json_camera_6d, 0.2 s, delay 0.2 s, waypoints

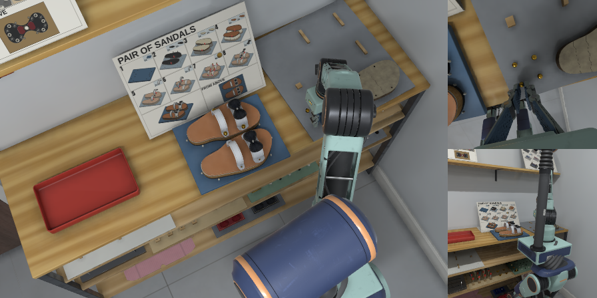R 293 -91 1532, 5 39 92, 91 -40 12, 12. Base. Camera 1428, -5 -39 -92
{"arm": {"position": [0.293, -0.091, 1.532], "rotation": [-0.415, -0.828, 0.376, 0.908, -0.400, 0.122], "gripper": 0.012}, "base": [0.000, 0.000, 0.000]}

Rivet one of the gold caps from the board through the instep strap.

{"arm": {"position": [0.278, -0.085, 1.496], "rotation": [-0.416, -0.828, 0.376, 0.908, -0.401, 0.122], "gripper": 0.007}, "base": [0.000, 0.000, 0.001]}
